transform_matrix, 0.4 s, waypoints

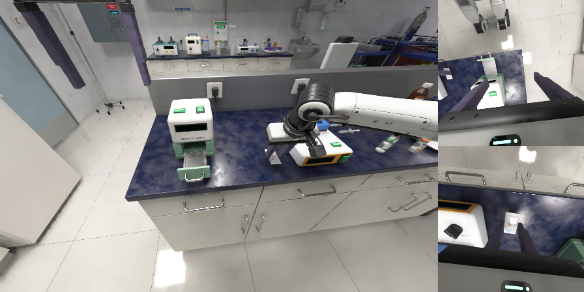R 507 -261 56, 35 -5 -93, 6 100 -3, 37. L 507 174 332, 0 0 -100, 0 100 0, 128. Camera 153 -10 432, 74 -10 -66, -13 -99 0
right matrix: -0.933 0.065 0.354 0.507 0.048 0.997 -0.054 -0.261 -0.357 -0.034 -0.933 0.056; gripper: 0.037
left matrix: -1.000 -0.001 0.000 0.507 -0.001 1.000 -0.001 0.174 0.000 -0.001 -1.000 0.332; gripper: 0.128

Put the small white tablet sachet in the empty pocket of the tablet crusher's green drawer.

right matrix: -0.934 0.047 0.354 0.493 0.037 0.999 -0.035 -0.129 -0.355 -0.020 -0.935 0.110; gripper: 0.035
